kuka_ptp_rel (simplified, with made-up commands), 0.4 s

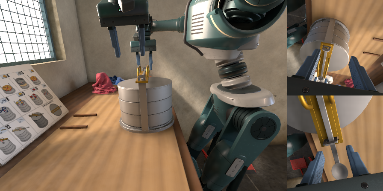R joints 94 33 -90 125 -86 90 3, 328 -78 215, 0 0 -100, 100 -1 0, 42. L joints 108 77 -93 123 118 -83 -43, 351 239 298, 0 -40 -92, 100 -2 1, 55. Torso joints 428. Base. Camera 292 696 306, 6 -96 -28, -100 -5 -6

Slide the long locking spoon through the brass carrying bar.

R: PTP_REL {A1 -0.31, A2 6.42, A3 0.19, A4 3.21, A5 -0.15, A6 0.36, A7 -3.19}
L: PTP_REL {A1 -0.02, A2 0.03, A3 -0.01, A4 -0.03, A5 0.00, A6 0.00, A7 -0.06}
